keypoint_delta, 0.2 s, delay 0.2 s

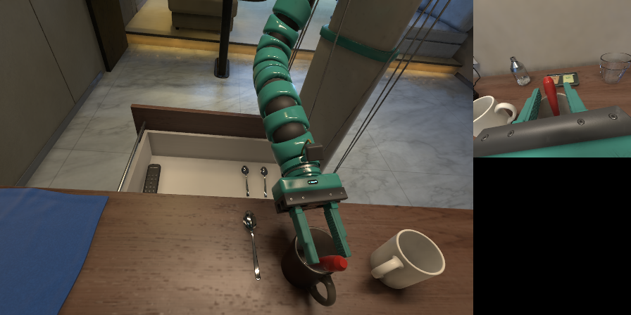R 183 345 139, 21 24 -95, -98 -3 -22, 45. Camera 704, 9 73 68, 99 -12 0

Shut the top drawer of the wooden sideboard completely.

R491482545503501501494498499
